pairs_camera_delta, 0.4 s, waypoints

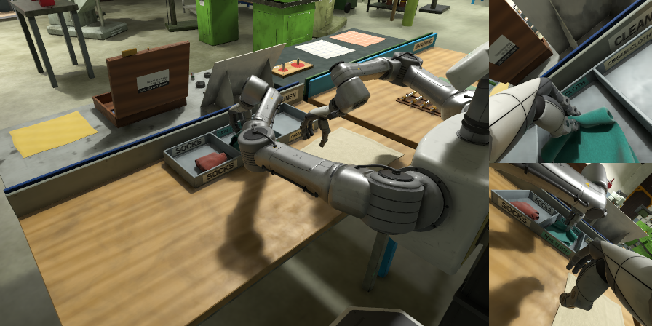R 242 -81 1207, 0 81 59, -65 -45 61, 50, tips 13 18 134, 25 84 135, 7 84 135, -11 84 132. L -6 -130 1400, 7 86 51, 63 36 -69, 2, tips 16 -34 136, 28 -50 134, 5 -55 136, -12 -52 132. Base. Camera 755, -1 -82 -58

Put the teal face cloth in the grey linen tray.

R: grip=-1 thumb thumb_x=+0 thumb_y=+0 thumb_z=+0 index index_x=+0 index_y=+0 index_z=+0 middle middle_x=+0 middle_y=+0 middle_z=+0 | L: position x=-14 y=-4 z=+18 rotation rx=+1.9 ry=-1.0 rz=+1.4 grip=-2 thumb thumb_x=+4 thumb_y=-33 thumb_z=-13 index index_x=-8 index_y=+13 index_z=-7 middle middle_x=+0 middle_y=+10 middle_z=-5 ring ring_x=+0 ring_y=+0 ring_z=+0 | base forward=+0 left=+0 turn_left=+0.0
